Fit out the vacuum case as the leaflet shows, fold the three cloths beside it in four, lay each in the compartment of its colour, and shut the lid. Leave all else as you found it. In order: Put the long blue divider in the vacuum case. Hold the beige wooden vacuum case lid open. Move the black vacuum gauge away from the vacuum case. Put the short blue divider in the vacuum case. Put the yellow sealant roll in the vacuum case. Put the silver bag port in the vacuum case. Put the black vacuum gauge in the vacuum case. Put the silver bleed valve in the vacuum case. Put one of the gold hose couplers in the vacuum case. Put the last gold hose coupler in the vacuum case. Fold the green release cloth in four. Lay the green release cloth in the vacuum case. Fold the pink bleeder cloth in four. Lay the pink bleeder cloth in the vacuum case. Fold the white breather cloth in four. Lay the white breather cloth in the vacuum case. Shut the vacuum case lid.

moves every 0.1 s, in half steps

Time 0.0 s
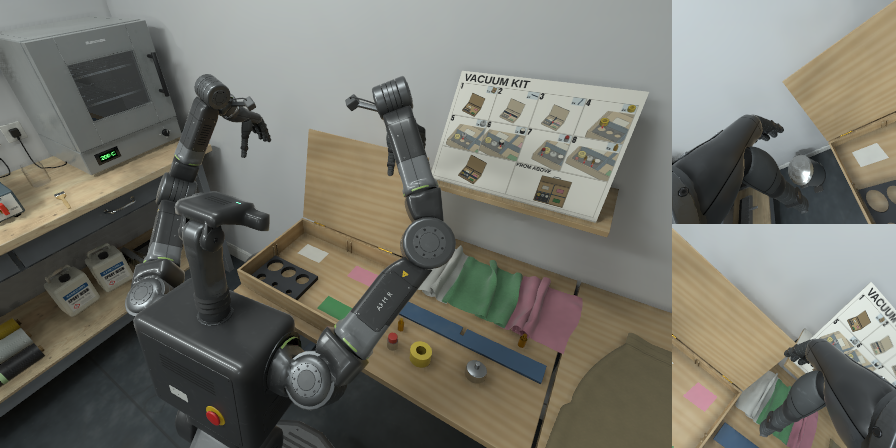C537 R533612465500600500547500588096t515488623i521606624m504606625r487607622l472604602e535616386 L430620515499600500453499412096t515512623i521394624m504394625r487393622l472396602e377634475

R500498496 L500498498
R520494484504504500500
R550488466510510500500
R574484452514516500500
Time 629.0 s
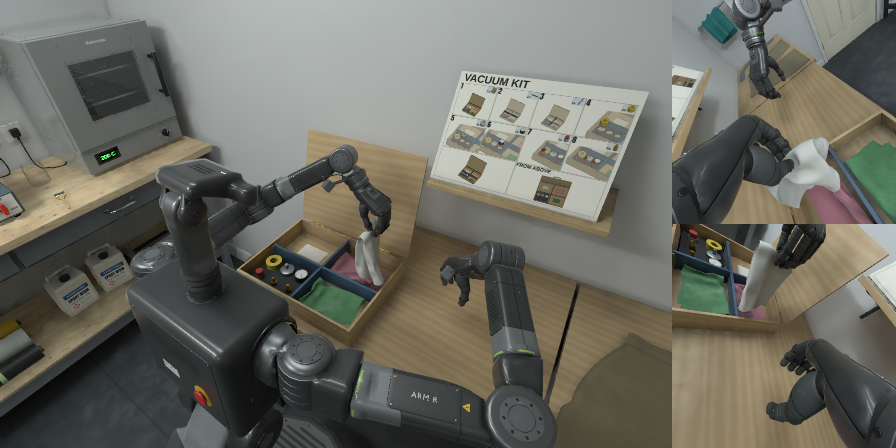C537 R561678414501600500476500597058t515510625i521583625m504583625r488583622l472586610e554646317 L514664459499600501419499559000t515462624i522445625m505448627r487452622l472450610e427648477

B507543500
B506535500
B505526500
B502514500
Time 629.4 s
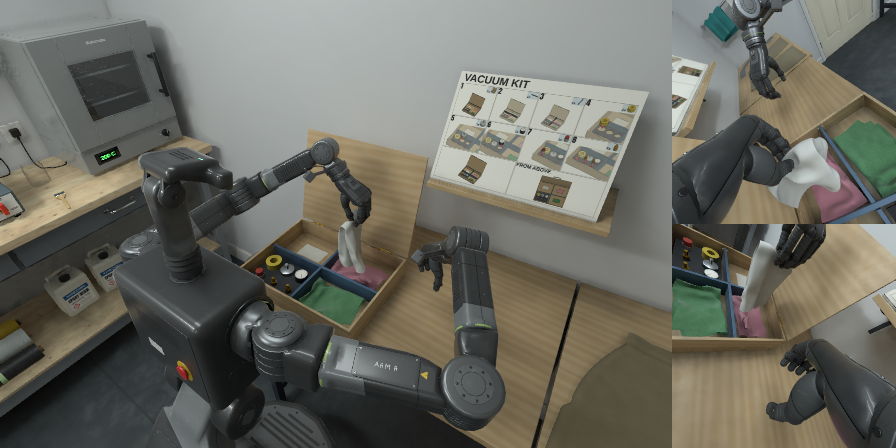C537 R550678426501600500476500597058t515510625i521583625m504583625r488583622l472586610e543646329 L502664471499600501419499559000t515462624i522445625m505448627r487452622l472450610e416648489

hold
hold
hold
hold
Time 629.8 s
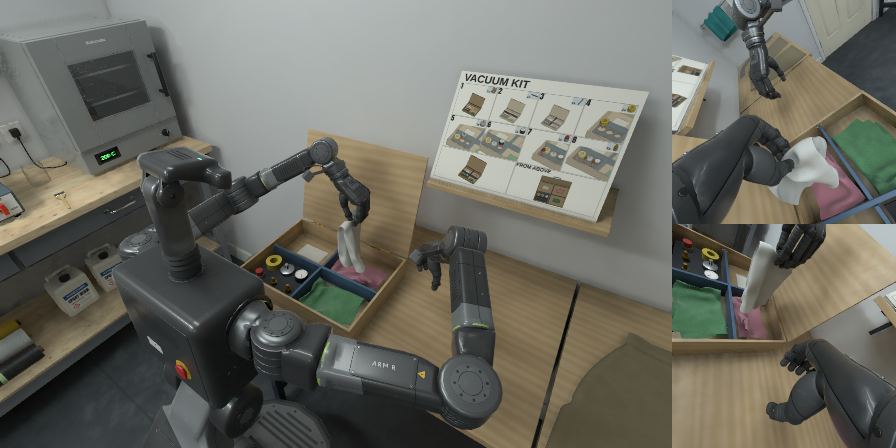C537 R550678426500600500476500597058t515510625i521583625m504583625r488583622l472586610e542646329 L503664471499600501419498559000t515462624i522445625m505448627r487452622l472450610e415648489

hold
hold
R496496500
hold
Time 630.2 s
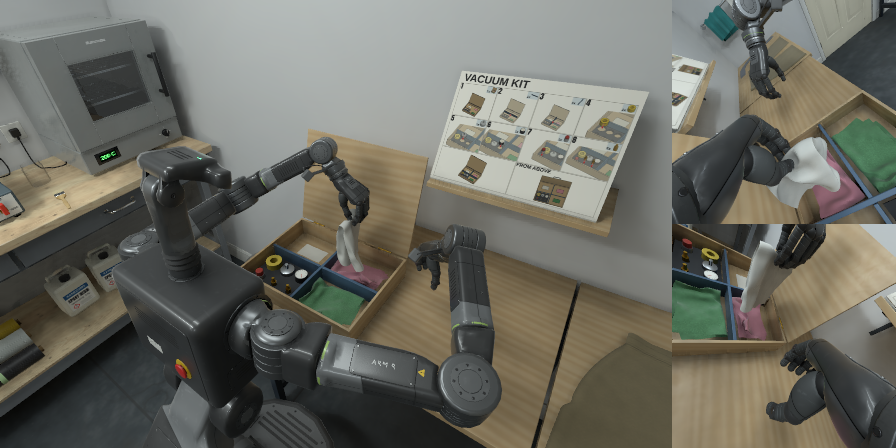C537 R549678427501600500476500597058t515510625i521583625m504583625r488583622l472586610e542646330 L502664472499600501419499559000t515462624i522445625m505448627r487452622l472450610e415648490

hold
hold
hold
hold
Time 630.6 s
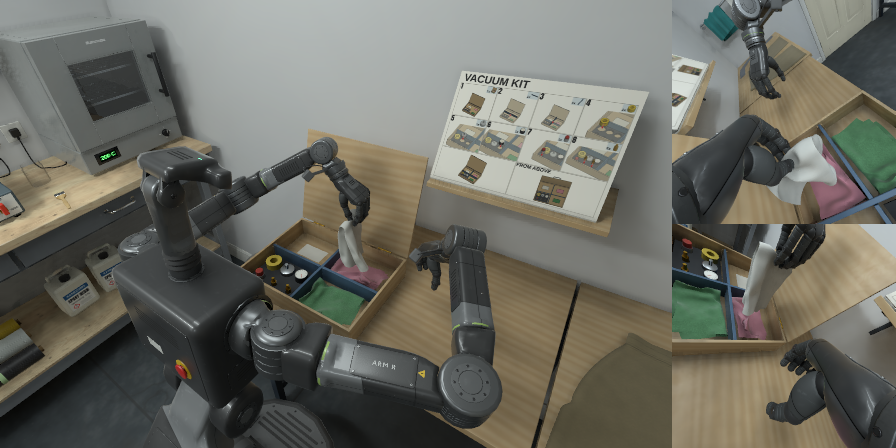C537 R550678426500600500476500597058t515510625i521583625m504583625r488583622l472586610e542646330 L502664472499600501419498559000t515462624i522445625m505448627r487452622l472450610e415648489

hold
hold
hold
hold
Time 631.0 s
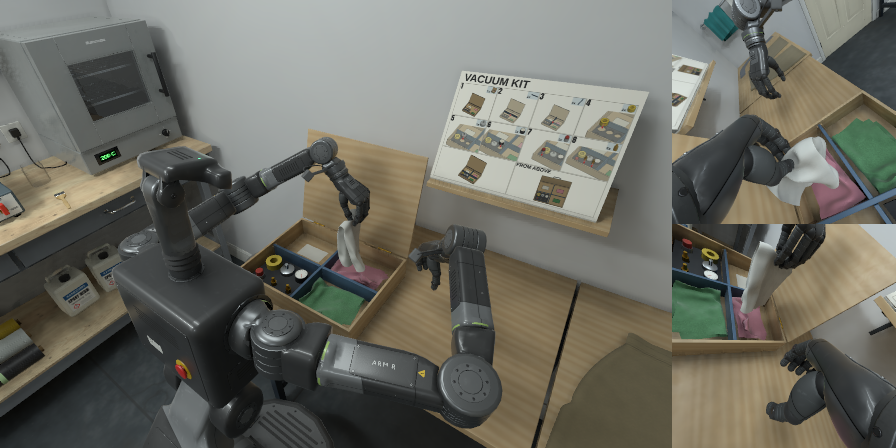C537 R549678426500600500476500597058t515510625i521583625m504583625r488583622l472586610e542646330 L502664472499600501419498559000t515462624i522445625m505448627r487452622l472450610e415648490

hold
hold
hold
hold
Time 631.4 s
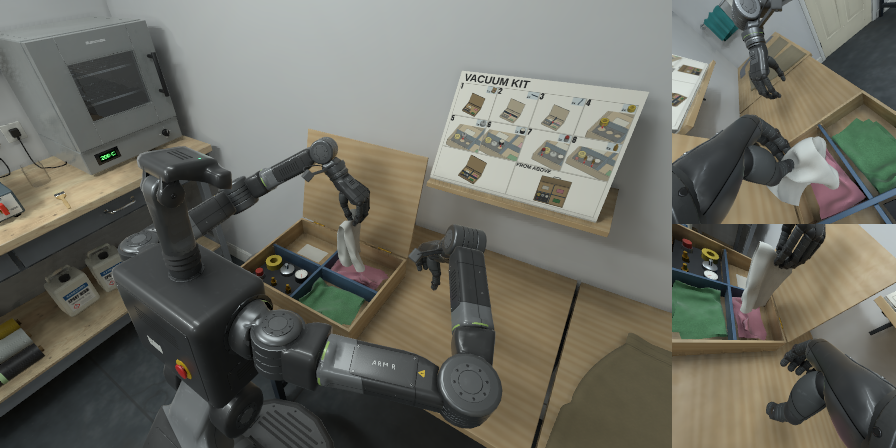C537 R549678426500600500476500597058t515510625i521583625m504583625r488583622l472586610e542646330 L502664472499600501419498559000t515462624i522445625m505448627r487452622l472450610e415648490

hold
hold
hold
hold
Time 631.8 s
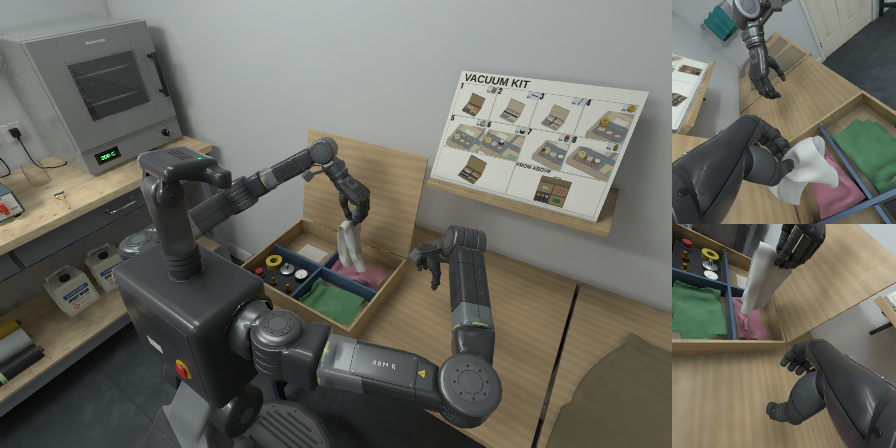C537 R549678426500600500476500597058t515510625i521583625m504583625r488583622l472586610e542646330 L502664472499600501419498559000t515462624i522445625m505448627r487452622l472450610e415648489

hold
hold
hold
hold
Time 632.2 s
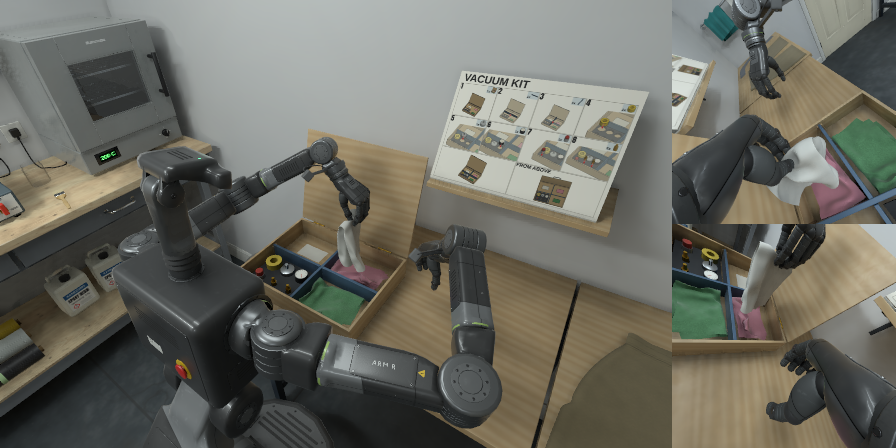C537 R549678426500600500476500597058t515510625i521583625m504583625r488583622l472586610e542646330 L502664472499600501419498559000t515462624i522445625m505448627r487452622l472450610e415648489

hold
hold
hold
L486502508494500490500
